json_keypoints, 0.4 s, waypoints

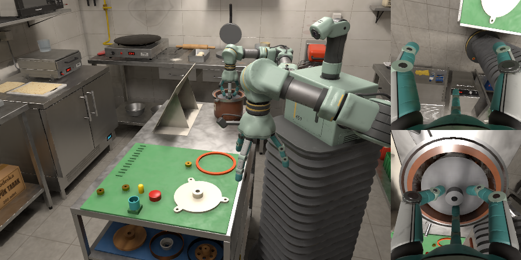R 94 -632 124, 1 -1 -100, -53 85 -1, 48, tips 0 -32 146, 27 15 146, -28 16 146. L 490 235 303, 0 0 -100, 0 -100 0, 142, tips 0 82 147, 71 -41 147, -71 -41 147. Base. Camera 905 842 779, -33 -82 -46, -92 39 -3
{"right": {"points": [92.7, -631.3, 244.5, 111.6, -660.8, 124.8, 75.7, -603.4, 124.2], "thumb": [0.0, -32.4, 146.3], "index": [27.3, 15.4, 145.9], "middle": [-27.7, 15.8, 146.4]}, "left": {"points": [490.3, 235.4, 422.7, 490.2, 154.3, 302.7, 490.3, 316.4, 302.7], "thumb": [0.0, 82.0, 146.6], "index": [71.1, -41.1, 146.5], "middle": [-71.1, -41.1, 146.5]}, "base": [0.0, 0.0, 0.000]}

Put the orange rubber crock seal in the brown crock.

{"right": {"points": [94.9, -628.9, 264.8, 121.6, -671.3, 145.3, 69.9, -588.4, 144.3], "thumb": [0.0, -50.0, 146.3], "index": [42.8, 25.2, 146.2], "middle": [-43.2, 25.2, 146.4]}, "left": {"points": [490.0, 235.4, 422.8, 490.1, 154.3, 302.9, 490.2, 316.4, 302.8]}}
